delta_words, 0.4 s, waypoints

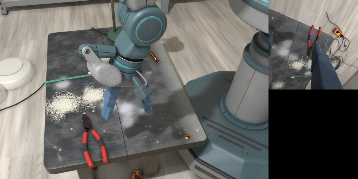R -58 466 385, -29 95 -10, -90 -31 -32, 90. Camera 613, 0 71 71, 100 -1 0

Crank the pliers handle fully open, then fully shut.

done
